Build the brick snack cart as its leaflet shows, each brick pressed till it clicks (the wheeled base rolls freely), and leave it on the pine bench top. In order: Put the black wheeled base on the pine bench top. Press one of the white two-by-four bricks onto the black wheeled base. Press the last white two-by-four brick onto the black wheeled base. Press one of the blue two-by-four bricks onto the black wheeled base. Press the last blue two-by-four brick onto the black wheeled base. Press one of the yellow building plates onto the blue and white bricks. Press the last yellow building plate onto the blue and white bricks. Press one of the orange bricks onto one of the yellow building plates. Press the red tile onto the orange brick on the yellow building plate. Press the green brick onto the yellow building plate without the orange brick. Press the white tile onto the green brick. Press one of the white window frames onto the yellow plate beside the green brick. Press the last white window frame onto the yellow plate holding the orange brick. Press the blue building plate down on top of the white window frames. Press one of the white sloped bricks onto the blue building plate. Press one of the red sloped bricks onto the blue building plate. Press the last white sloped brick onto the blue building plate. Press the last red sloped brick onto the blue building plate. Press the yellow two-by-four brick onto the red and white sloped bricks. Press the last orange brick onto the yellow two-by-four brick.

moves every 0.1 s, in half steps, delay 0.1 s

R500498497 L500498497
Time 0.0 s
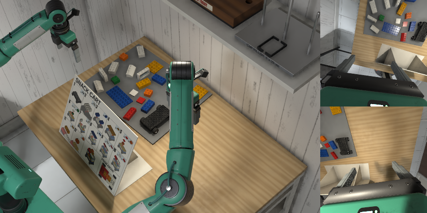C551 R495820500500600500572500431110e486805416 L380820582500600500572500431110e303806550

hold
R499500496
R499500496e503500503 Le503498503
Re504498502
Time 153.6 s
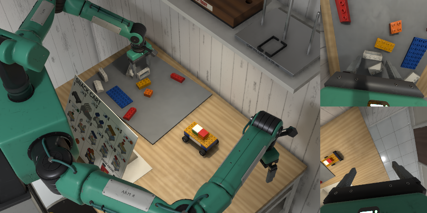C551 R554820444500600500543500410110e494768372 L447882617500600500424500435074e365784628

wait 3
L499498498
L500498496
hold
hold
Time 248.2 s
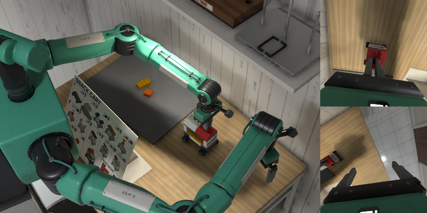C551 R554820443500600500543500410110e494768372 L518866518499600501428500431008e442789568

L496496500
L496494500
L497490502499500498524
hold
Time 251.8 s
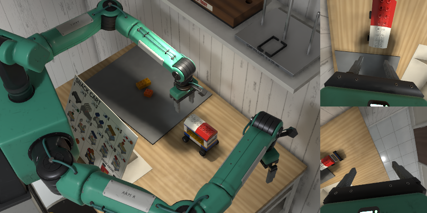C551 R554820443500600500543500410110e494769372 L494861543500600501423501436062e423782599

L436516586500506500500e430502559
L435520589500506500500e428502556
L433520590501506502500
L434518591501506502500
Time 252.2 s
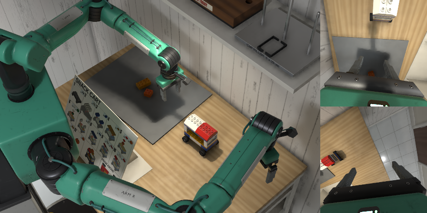C551 R554820443500600500543500410110e494769372 L479865564500600500420500440062e402783615

L436518590500506500500
L438520587500506500500e428498535
L441522583500506500500
L440524581500506500500
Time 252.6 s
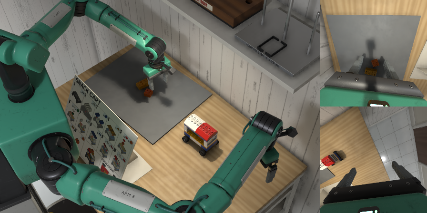C551 R554820444500600500543500410110e494769372 L467868581500600500418500443062e389783622

L437528581500504500500
L438530578500504500500
L448532563501504502500
L465530544501504502500e475506505
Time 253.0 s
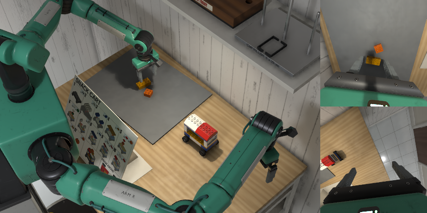C551 R554820444500600500543500410110e494769372 L454874598500600500416500446062e373784627

L481532524e496504500
L490532508
L496526497
L497514499
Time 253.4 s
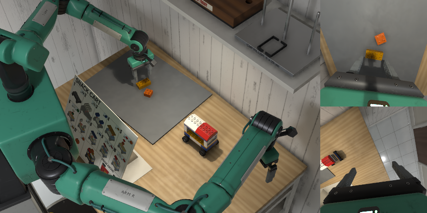C551 R554820444500600500543500410110e494768372 L449882604499600500415499448062e369785627

L497506499
hold
hold
hold
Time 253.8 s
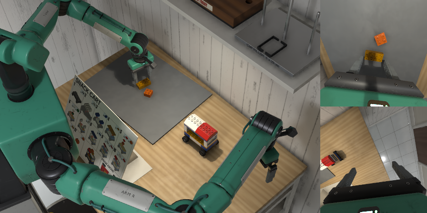C551 R554820444500600500543500410110e494768372 L449884604499600500415500448062e370787627

hold
hold
L499498498
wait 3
L497508499
L497520499
L497526499
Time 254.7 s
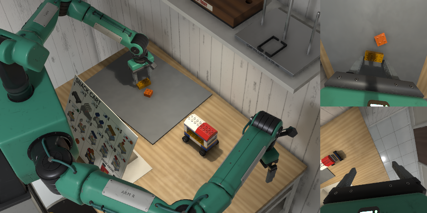C551 R554820444500600500543500410110e494768372 L449885604499600500415499448062e370787627

L496524497
L496516497
L499508498
L499502498
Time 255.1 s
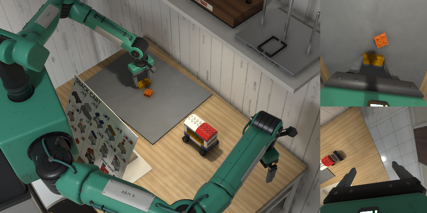C551 R554820444500600500543500410110e494768372 L449890603499600500415499448062e371789627

hold
L497498499501500497460
L497498499499500498460
L497498499500500500460
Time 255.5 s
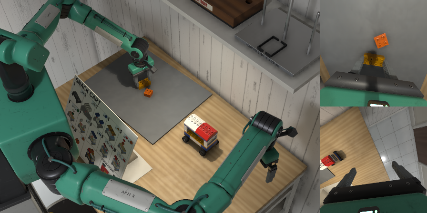C551 R554820444500600500543500410110e494768372 L449890603500600501415500448056e371790627

L500498500500500500490
L500498500500500500490
L497498499500500500490
hold
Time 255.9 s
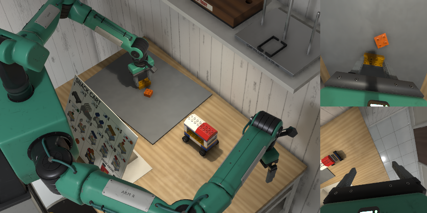C551 R554820444500600500543500410110e494768372 L449890603500600500415500447056e371790627

hold
hold
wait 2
L503476494500502500500
L507454484500506500500
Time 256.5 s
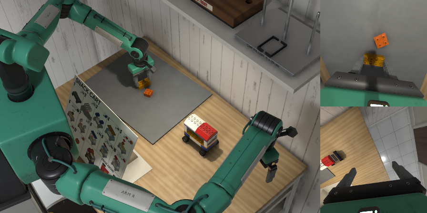C551 R554820444500600500543500410110e494768372 L449890603500600500415500448056e371790627

L522440465500516500500
L536442446500526500500e544478492
L551444426500534500500e565478485
L557448418500536500500e577482478
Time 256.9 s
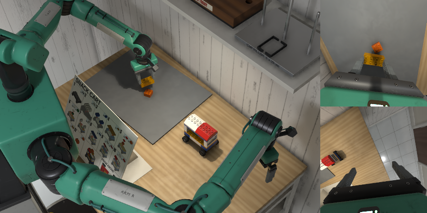C551 R554820444500600500543500410110e494769372 L457876592500600500407500464056e378784626

L560450419500538500500
L559452421500538500500
L558456420500538500500
L556462419500538500500
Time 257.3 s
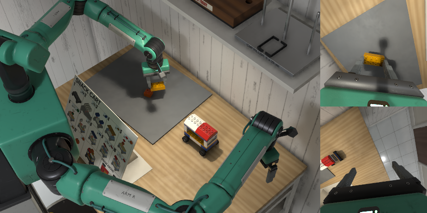C551 R554820444500600500543500410110e494769372 L470867575500600501400500491056e394782620

L558466420499538498500e578490455
Re505496509 L558468422499538498500e578490450
L558470422499538498500e577492446
L556472419500538500500e574496443
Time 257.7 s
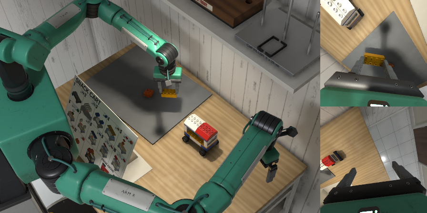C551 R554821443500600500543500410110e494768372 L483860558500600500402500520056e410779610

L558466415499538498500e572490440
L556472416499538498500
L557474418499538498500
L558478420502536499500
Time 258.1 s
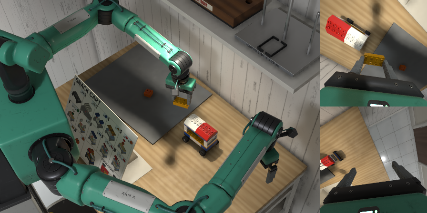C551 R554820443500600500543500410110e494769372 L495855543500600500410500544056e421778600

L554482424502536499500
L553482427499536498500e552500425
L546492438499532498500e545500429
L535504448499526498500
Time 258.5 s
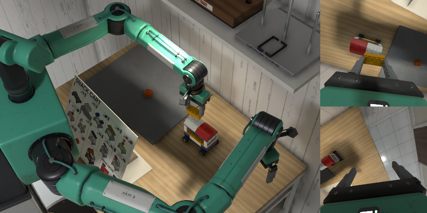C551 R554820443500600500543500410110e494768372 L509851525500600500427500568056e436778581

L518520470499514498500
L504530491
L498528501
L498520501
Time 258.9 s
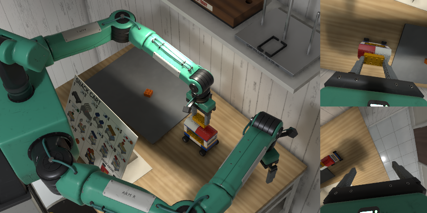C551 R554820443500600500543500410110e494768372 L511856521500600500431500572056e439781577

L498512501
L497508502
hold
hold
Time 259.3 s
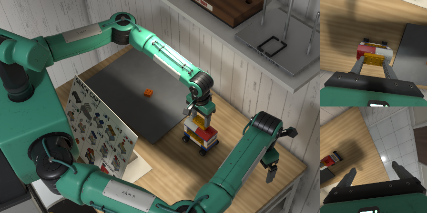C551 R554820443500600500543500410110e494768372 L511859521501600500431500572056e439783576

hold
hold
hold
L497496502
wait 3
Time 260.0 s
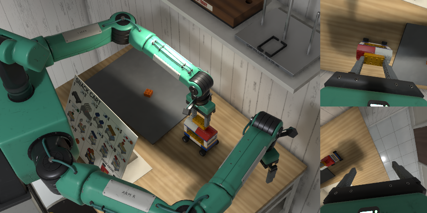C551 R554820443500600500543500410110e494768372 L511859521501600500431500572056e438783577

L497500502
hold
L497500502
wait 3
L497500502
L497504502
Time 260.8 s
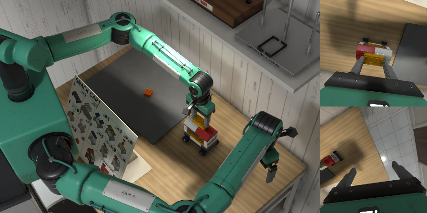C551 R554820443500600500543500410110e494768372 L511859521501600500431500572056e438783577

L497508502
L497508502
hold
L496500500
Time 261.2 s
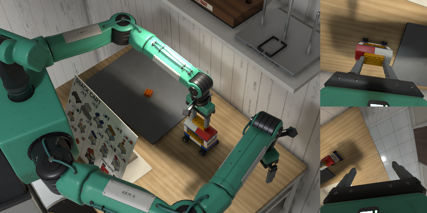C551 R554820443500600500543500410110e494768372 L511861522501600500431500572056e438784577

L497500502
hold
hold
L497506502500500500507
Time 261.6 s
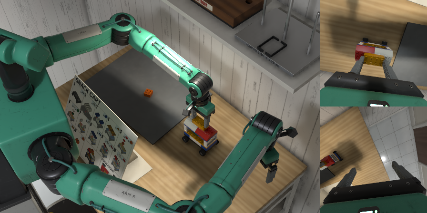C551 R554820443500600500543500410110e494768372 L511861522501600500431500572056e438784577

L497510502
L497514502
L497520502
L497524502
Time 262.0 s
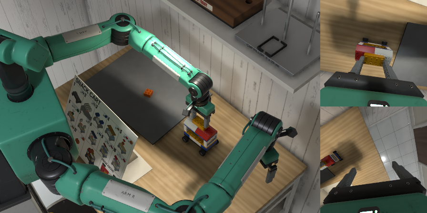C551 R554820443500600500543500410110e494768372 L511861522501600500431501572056e438785577

L496528500
L496528500
L495532503
hold
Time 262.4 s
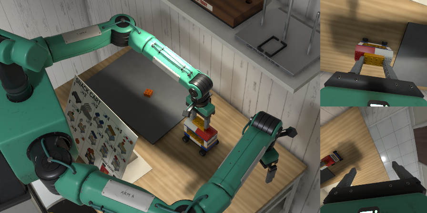C551 R553820443500600500543500410110e494768372 L511862522501600500431500572057e438785576

hold
hold
L494516501501500502490
L494502501e503494496
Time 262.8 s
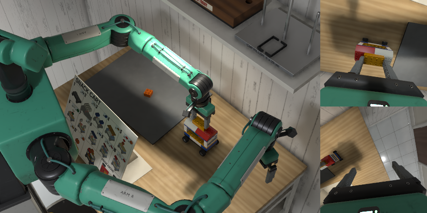C551 R553820443500600500543500410110e494768372 L511862522501600500431500572057e439785576

L496498500
L496498500500500500514
L494498501500500500507
hold
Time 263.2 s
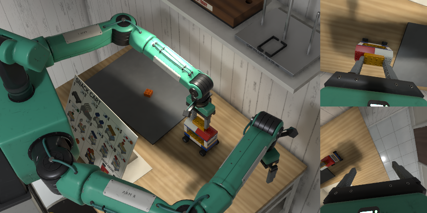C551 R554820443500600500543500410110e494768372 L511862521500600500431500572067e438784576

hold
hold
hold
L496488500
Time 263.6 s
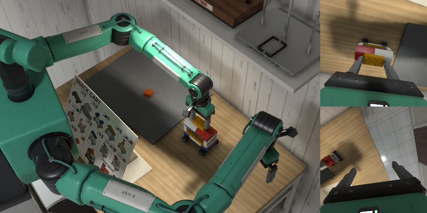C551 R554820443500600500543500410110e494768372 L511862522500600500431500572064e438784576

L493480504
L484478516500498500500
L470482533500496500478
L455488555500492500500
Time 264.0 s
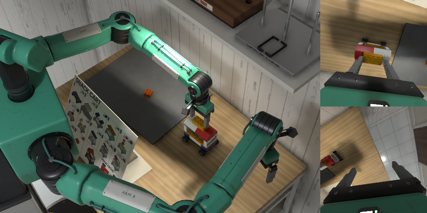C551 R554820443500600500543500410110e494768372 L510859523500600500431500572064e437783579

L443496570500490500500e457490567
L437506576500488500500e451494568
L435512577500488500500e443498570
L432516579500488500500e441500567
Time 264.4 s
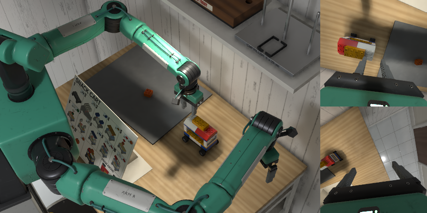C551 R554820444500600500543500410110e494768372 L499859536500600501426500567042e428780593

L430516580500488500500
L432518583500488500500
L431524586498488501500
L433528585499486503500
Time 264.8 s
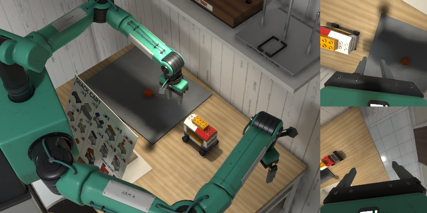C551 R554820443500600500543500410110e494768372 L485862553501600501420501560042e413780607

L433528581501486502500e429506546
L430530580500488500500e428502542
L428528581500488500500
L432528579500488500500
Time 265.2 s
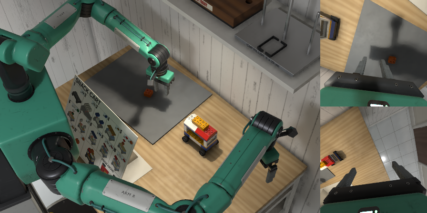C551 R554820444500600500543500410110e494768372 L470869570501600500415500552042e396782618

L437532576500490500500
L452534561500492500500
L464536543501494502500
L480536522501496502500
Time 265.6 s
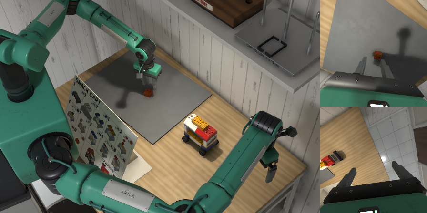C551 R554820444500600500543500410110e494768372 L457876586501600500411501545042e380784625

L492536507e505512497
L497526499e513506495
L497514499e510504497
Le503506498
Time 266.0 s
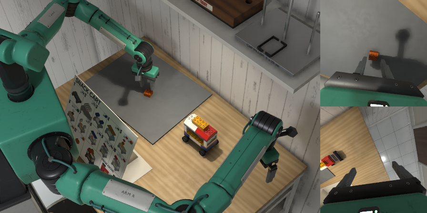C551 R554820444500600500543500410110e494768372 L455883589500600500410500544042e380786625

hold
L498498501
hold
hold
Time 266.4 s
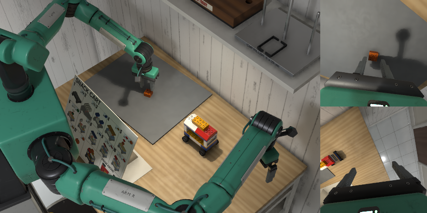C551 R554820444500600500543500410110e494768372 L455884589500600500410500544042e379787625

hold
L499498498
hold
L499500498
hold
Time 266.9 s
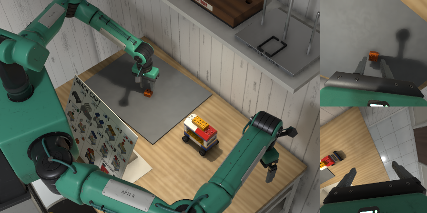C551 R554820444500600500543500410110e494768372 L455884589500600500410500544042e380787625

hold
hold
L497522499
L499544498
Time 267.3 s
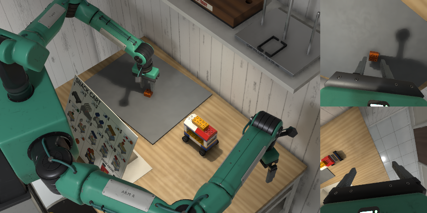C551 R554820444500600500543500410110e494768372 L455884589500600500410500544042e380787625

L500542500
L500528500
L498514501
L496506497
